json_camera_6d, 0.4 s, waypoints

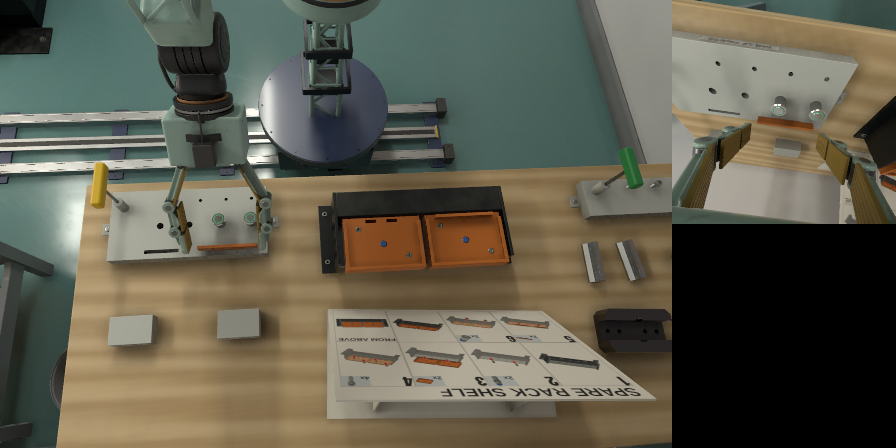R -204 29 825, 0 86 51, 100 -5 8, 124. Base. Camera 871, 6 -32 -94
{"arm": {"position": [-0.204, 0.029, 0.825], "rotation": [-0.091, -0.508, 0.856, 0.996, -0.045, 0.079], "gripper": 0.124}, "base": [0.000, 0.000, 0.000]}

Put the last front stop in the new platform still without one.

{"arm": {"position": [-0.206, 0.033, 0.839], "rotation": [-0.094, -0.508, 0.856, 0.996, -0.047, 0.081], "gripper": 0.120}, "base": [0.000, 0.000, 0.000]}
